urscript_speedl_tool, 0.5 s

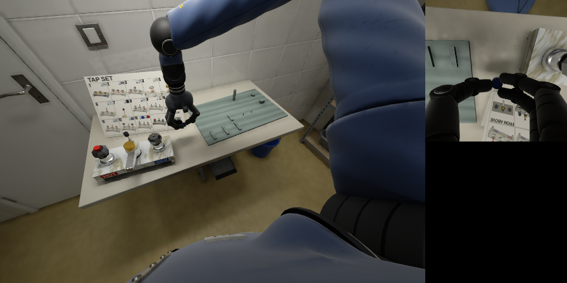R -135 479 506, -1 100 0, -92 0 -39, 10, tips 0 -18 158, 15 15 160, -15 14 160. Base. Camera 591, 0 77 64, 100 0 0

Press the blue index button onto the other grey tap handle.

speedl(in_tool([0.070, 0.208, -0.104, 0.00, 0.00, 0.12]), a=5)
rq_move(255)
set_thumb([0.000, 0.000, 0.000])
set_index([0.000, -0.002, -0.001])
set_middle([0.000, 0.000, 0.000])
set_base([0.000, 0.000, 0.000])
